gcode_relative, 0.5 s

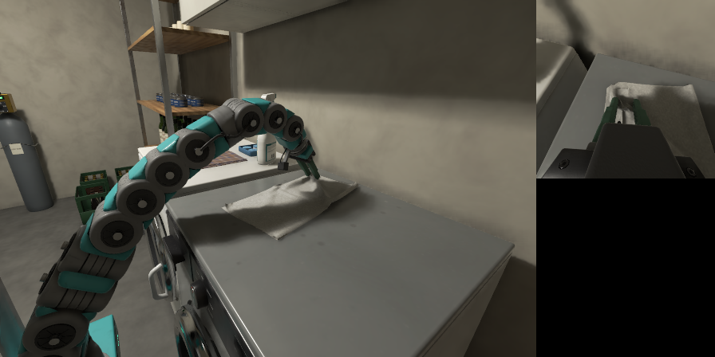R 794 17 870, 63 11 -77, 18 -98 0, 27. Camera 233 -537 1155, 53 77 -37, 83 -56 2

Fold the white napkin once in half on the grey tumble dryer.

G91 G1 X0.3 Y0.1 Z-7.7
